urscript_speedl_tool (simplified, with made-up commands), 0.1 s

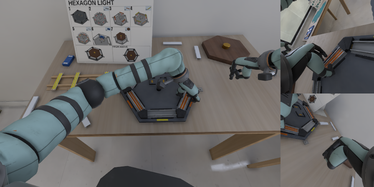R 351 390 353, 0 100 0, -34 0 94, 0, tips 18 37 67, 14 40 105, 5 37 62. L 180 469 306, 5 100 7, -87 1 49, 16, tips 14 -19 91, 14 -59 92, 5 -37 61. Base. Head 12 46. Camera 493, -3 81 59, 100 3 0

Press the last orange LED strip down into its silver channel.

right: speedl(in_tool([0.000, 0.000, 0.000, 0.00, 0.00, 0.00]), a=5)
right: rq_move(255)
right: set_thumb([0.000, 0.000, 0.000])
right: set_index([0.000, 0.000, 0.000])
right: set_middle([0.000, 0.000, 0.000])
left: speedl(in_tool([0.000, 0.000, 0.000, 0.00, 0.00, 0.00]), a=5)
left: rq_move(202)
left: set_thumb([0.000, 0.000, 0.000])
left: set_index([0.000, 0.000, 0.000])
left: set_middle([0.000, 0.000, 0.000])
set_base([0.000, 0.000, 0.00])
set_head([0.00, 0.00])
